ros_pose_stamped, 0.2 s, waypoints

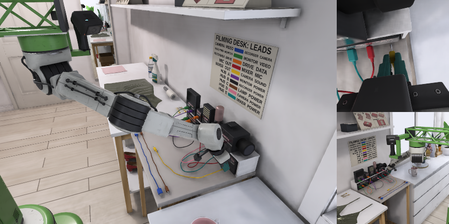R 933 -264 850, 42 0 -91, 0 -100 0, 11. Base. Camera 473 -799 1492, 30 82 -48, 94 -35 -1
pose: {position: {x: 0.9329, y: -0.2640, z: 0.8496}, orientation: {x: 0.976, y: 0.002, z: 0.216, w: 0.001}}
gripper: {position: 0.0108}
base: {forward: 0.0000, left: 0.0000, turn_left: 0.000}

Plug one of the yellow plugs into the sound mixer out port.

pose: {position: {x: 0.9338, y: -0.2602, z: 0.8503}, orientation: {x: 0.976, y: 0.002, z: 0.216, w: 0.001}}
gripper: {position: 0.0000}
base: {forward: 0.0001, left: 0.0000, turn_left: 0.000}
